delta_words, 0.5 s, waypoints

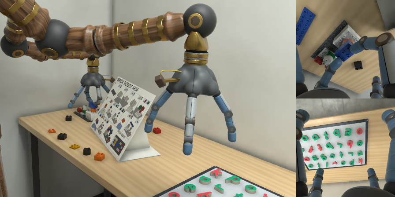R 123 272 727, 0 100 0, 17 0 98, 195, tips 0 -110 179, 109 0 179, 0 109 179, -109 0 179. L -284 452 1568, 0 100 0, 61 0 -79, 34, tips 0 27 163, 133 0 167, 0 -26 163, -134 0 168. Base. Camera 540, 1 25 97, 100 -5 0

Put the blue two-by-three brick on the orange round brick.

R right 0t500500500m500500500 L left 1 down 13 near 2 tipaway 0 close 15t500499500i500500500m500503498r500500500 B500500500
